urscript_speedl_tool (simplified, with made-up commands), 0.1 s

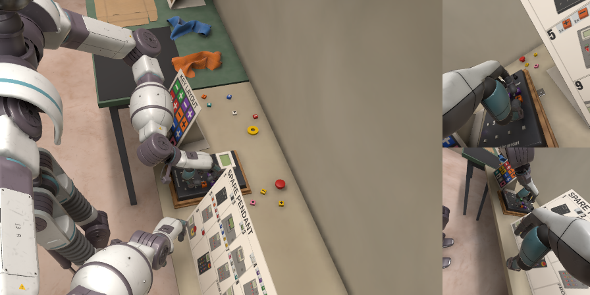R -136 1217 699, 2 100 6, 37 -6 93, 70, tips 21 13 153, 30 103 155, 6 104 155. L -38 1260 984, 18 98 7, -92 19 -33, 10, tips 24 -36 133, 27 -76 135, 9 -56 79. Base. Camera 2094, 1 74 67, 100 -1 0

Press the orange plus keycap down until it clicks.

right: speedl(in_tool([0.000, 0.000, 0.000, 0.00, 0.00, 0.00]), a=5)
right: rq_move(105)
right: set_thumb([0.000, 0.000, 0.000])
right: set_index([0.000, 0.000, 0.000])
right: set_middle([0.000, 0.000, 0.000])
left: speedl(in_tool([0.004, -0.047, 0.005, 0.00, 0.00, 0.00]), a=5)
left: rq_move(229)
left: set_thumb([0.000, 0.000, 0.000])
left: set_index([0.000, 0.000, 0.000])
left: set_middle([0.000, -0.003, 0.014])
set_base([0.000, 0.000, 0.00])
